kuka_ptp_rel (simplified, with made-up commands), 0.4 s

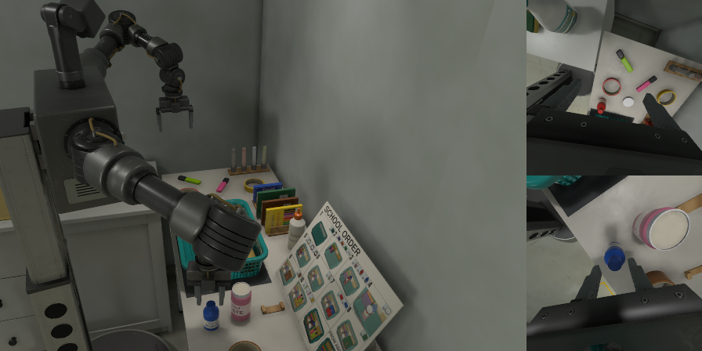R joints 86 65 -125 137 -64 -28 -90, 282 -380 950, 0 0 -100, 91 -40 0, 49. L joints 124 57 -128 129 -72 8 62, 401 380 1122, 0 0 -100, 100 -10 0, 110. Torso joints 878. Base. Camera 37 -1157 1820, 38 77 -51, 91 -42 4

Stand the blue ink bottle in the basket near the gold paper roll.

R: PTP_REL {A1 -3.17, A2 -0.42, A3 0.08, A4 -2.58, A5 2.80, A6 -1.58, A7 -2.94}
R: GRIP(41.5)
L: PTP_REL {A1 0.05, A2 0.05, A3 0.01, A4 0.12, A5 -0.03, A6 -0.02, A7 0.07}
